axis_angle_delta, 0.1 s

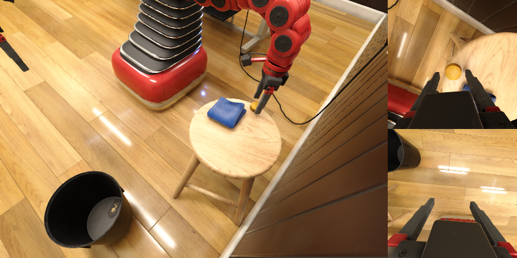R 639 99 555, 0 0 -100, 0 -100 0, 80. L 190 713 476, 0 -1 -100, 83 56 0, 57. Camera 668 821 957, -44 -34 -83, -66 75 5

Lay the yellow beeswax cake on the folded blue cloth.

right position: 0.0 0.0 0.0; rotation: 0.62 -0.79 0.03 0.1
left position: 0.1 0.0 -0.9; rotation: 0.36 0.15 0.92 1.5
